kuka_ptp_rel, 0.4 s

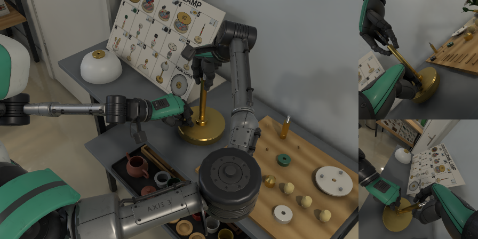R joints 109 40 -85 77 109 -69 -27, 603 -114 161, 1 -2 -100, 45 89 -1, 16, tips 15 31 124, 24 63 126, 6 62 125, -10 43 56, -22 42 51. L joints 55 20 -62 106 3 -57 49, 563 -96 21, 45 -24 -86, -76 40 -51, 0, tips 10 -52 119, 16 -57 127, 6 -44 69, -10 -42 61, -21 -40 56. Torso joints 197. Base. Camera -13 -540 770, 55 45 -71, 64 -77 1

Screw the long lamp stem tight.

R: PTP_REL {A1 -1.58, A2 -18.80, A3 5.44, A4 -33.87, A5 8.37, A6 -27.69, A7 -47.14}
R: GRIP(18.2)
R: SET_thumb({thumb_x 0.1, thumb_y -1.1, thumb_z 0.0})
R: SET_index({index_x -1.0, index_y 1.2, index_z -1.2})
R: SET_middle({middle_x 0.0, middle_y 1.7, middle_z 0.2})
R: SET_ring({ring_x 0.2, ring_y -2.8, ring_z 8.0})
R: SET_little({little_x -0.4, little_y -2.1, little_z 5.6})
L: PTP_REL {A1 -0.15, A2 -0.03, A3 -0.09, A4 -0.16, A5 -0.15, A6 0.15, A7 0.08}
L: GRIP(0.4)
SET_torso({t1 1.2})
